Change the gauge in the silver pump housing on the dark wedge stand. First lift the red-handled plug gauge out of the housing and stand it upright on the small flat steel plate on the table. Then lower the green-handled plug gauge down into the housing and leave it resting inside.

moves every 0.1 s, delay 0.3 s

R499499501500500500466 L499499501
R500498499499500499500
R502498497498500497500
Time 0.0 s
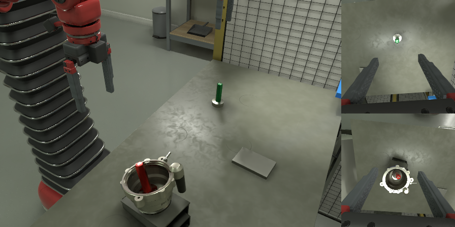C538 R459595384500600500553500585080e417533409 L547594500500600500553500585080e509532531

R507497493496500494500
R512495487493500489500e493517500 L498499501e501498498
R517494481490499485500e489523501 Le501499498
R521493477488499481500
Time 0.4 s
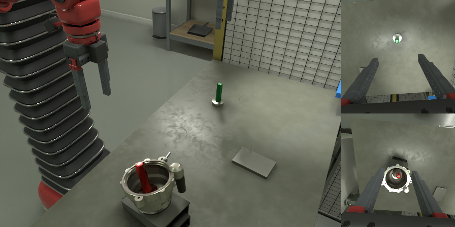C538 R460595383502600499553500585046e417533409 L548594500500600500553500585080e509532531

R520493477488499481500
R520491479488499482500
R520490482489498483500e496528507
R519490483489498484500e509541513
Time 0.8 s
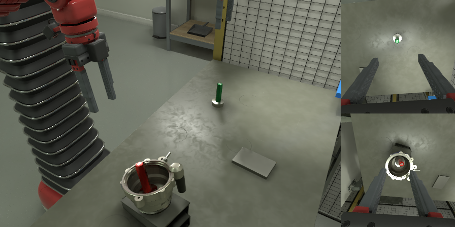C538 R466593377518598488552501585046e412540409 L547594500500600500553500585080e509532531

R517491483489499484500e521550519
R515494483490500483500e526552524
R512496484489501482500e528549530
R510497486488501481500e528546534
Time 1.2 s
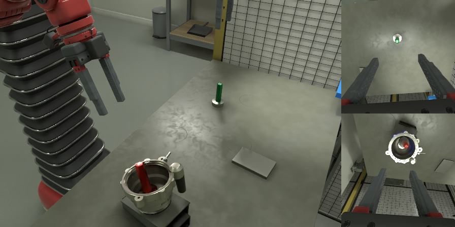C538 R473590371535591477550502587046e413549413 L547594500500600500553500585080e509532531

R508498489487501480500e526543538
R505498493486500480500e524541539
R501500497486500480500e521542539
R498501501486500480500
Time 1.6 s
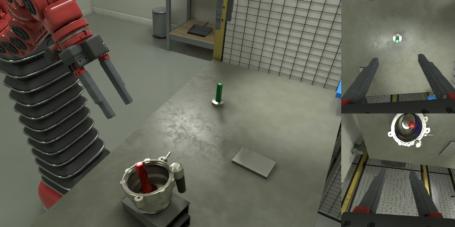C538 R477588366553578467550502586046e421564422 L547594500500600500553500585080e509532531

R494502505486501479500e510545537 Le501498499
R491502510485501479500e504547536 Le501498497
R487503515485500479500e498550536
R483503519485500480500e491552537
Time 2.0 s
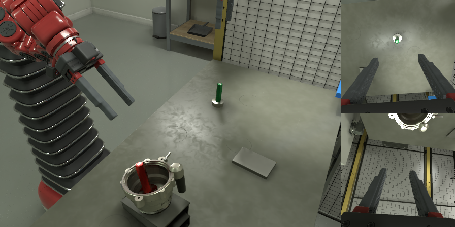C538 R477588365569559458550503586046e426576434 L547594500500600500553500585080e509532531

R481502522485500479500e486552538
R479502525485500479500e481554538
R479503527485499479500e477554539
R479504526485500479500e475554538
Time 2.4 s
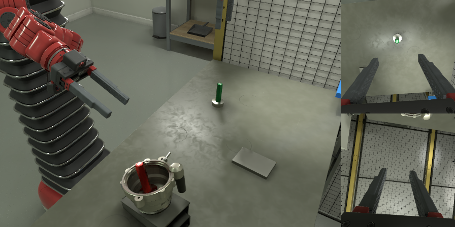C538 R473589370579536451551504586046e424591445 L547594500500600500553500585080e509532531

R483513523486499481500e474554535
R489524517488500483500e477551531
R495529510492500488500
R499527503496501492500
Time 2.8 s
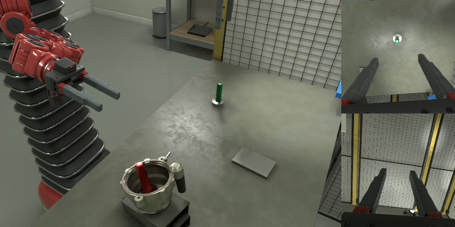C538 R468591378585510448552507585046e417607456 L547594500500600500553500585080e509532531

R500519501
hold
hold
R499501500
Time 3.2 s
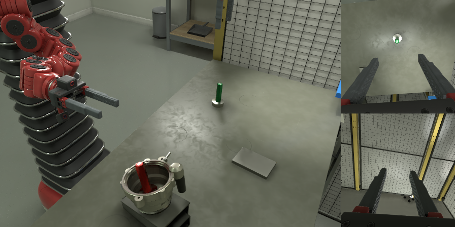C538 R467599380585497448552507585046e412617462 L547594500500600500553500585080e509532531

hold
hold
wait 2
R499498501
hold
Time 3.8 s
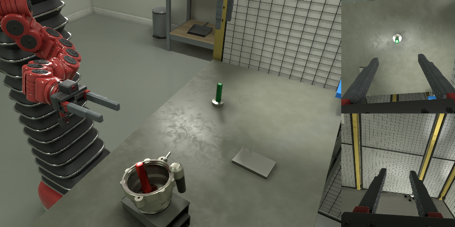C538 R467600380585497447553507585046e412618463 L547594500500600500553500585080e509532531

hold
R499498501
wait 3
R498500500 L499500501
R498505500e500506498 L499505501e500503499
R498512500e500513498 L499512501e500511499
R499522501e500522499 L498521501e500520499
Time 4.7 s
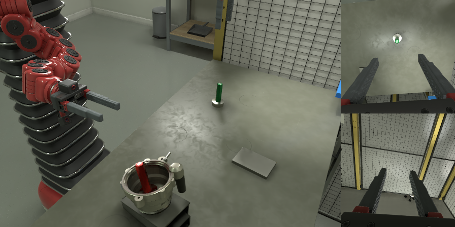C538 R467600380585497448553507585046e412618463 L547594500500600500553500585080e509532531

R499530501e499528500 L498530500e501528499
R499530501e500528499 L498530500e501528499
R499528500e500528499 L499528501e501527499
R499526500e501527498 L499526501e501526499
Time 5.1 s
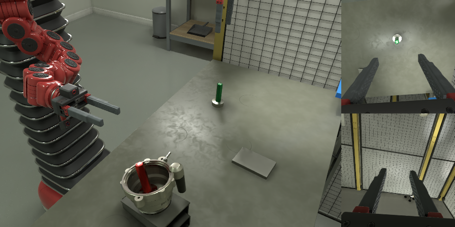C538 R467606380585497448552507585046e412623463 L547600500500600500553500585080e509537531

R499525500e501528498 L499526501e501526499
R499525501e501528498 L498526501e501527498
R499526501e501528498 L498526501e501527498
R499527501e500528499 L498527501e501527498
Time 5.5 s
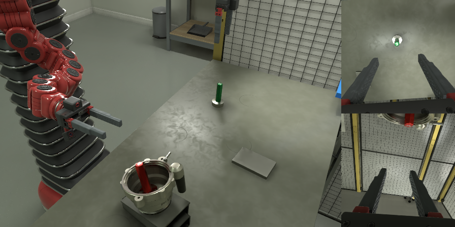C538 R467616380585497448553507585046e412632463 L547610500500600500553500585080e509546531

R499526500e501527498 L499525501e501525498
R499524500e501526498 L499523501e501524498
R499519500e502523497 L499518501e500520498
Re502516497
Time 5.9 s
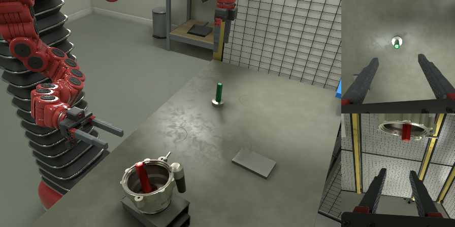C538 R467623380585497448552507585046e412640463 L547618500500600500553500585080e509555531

L498505500
hold
hold
hold
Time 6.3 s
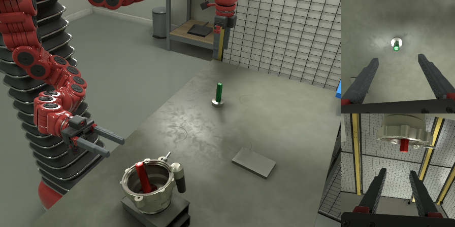C538 R467628380585497448552507585046e412646463 L548622500500600500553500585080e509560531

hold
R503503498
R508506495500499500500
R518512489
R527515483
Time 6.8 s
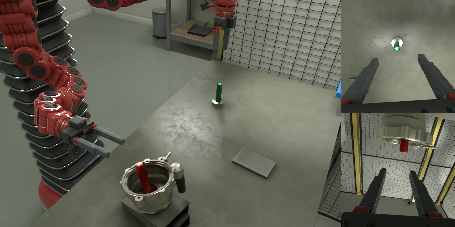C538 R467628380585497448553507585046e412646463 L547623500500600500553500585080e509560531

R532513481
R532509481
R526503484
R518501488
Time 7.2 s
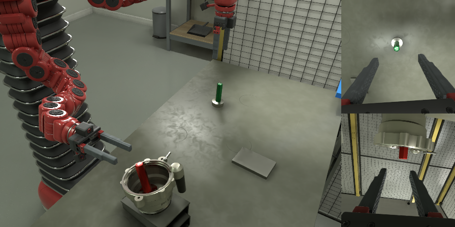C538 R475632375586497449552506585046e413648458 L547623500500600500553500585080e509560531

R511499493
L499499501
hold
R500498500500500500460
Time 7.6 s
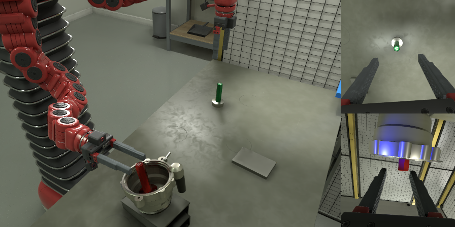C538 R482634371586497449551507586046e415648454 L547623500500600500553500585080e509560531

R499498500500500500460
R499499500500500500460
R499499500500500500468
hold
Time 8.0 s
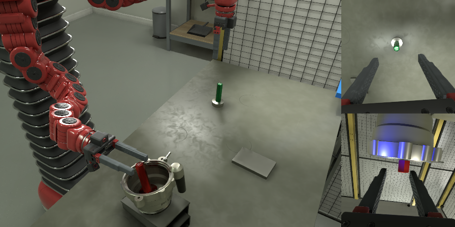C538 R482633371586497448552507585032e415648453 L547623500500600500553500585080e509560531

hold
hold
hold
hold
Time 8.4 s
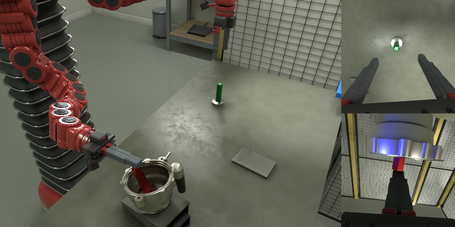C538 R482633371586497449552507585000e415648453 L547623500500600500553500585080e509560531

R500502500500500500540
R502501500500500500540
R503501501500500500540
R504501501500500501538
R503501502
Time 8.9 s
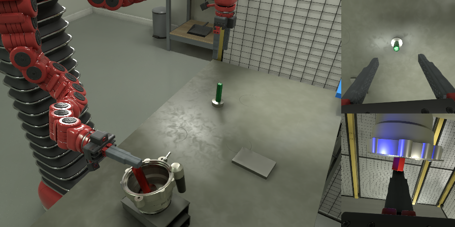C538 R483633371586496449552507585008e415648453 L547623500500600500553500585080e509560531

R503501502
hold
hold
hold
